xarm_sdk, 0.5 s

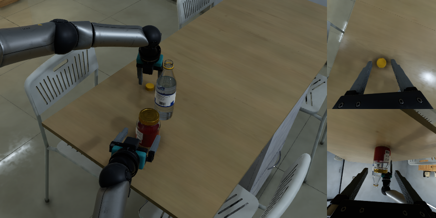R 399 219 102, 35 86 -37, -93 37 0, 80. L 467 537 27, 9 24 -97, 95 -32 1, 56. Camera 301 -448 837, 16 71 -68, 99 -15 8
right.set_servo_cartesian([399.0, 219.1, 102.1, -179.6, 68.5, -111.6])
right.set_gripper_position(850)
left.set_servo_cartesian([466.8, 536.7, 27.1, 179.4, -14.9, 71.7])
left.set_gripper_position(594)

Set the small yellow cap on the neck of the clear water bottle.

right.set_servo_cartesian([398.9, 219.2, 102.1, -179.6, 68.5, -111.6])
left.set_servo_cartesian([466.9, 536.6, 15.1, 179.4, -14.9, 71.6])
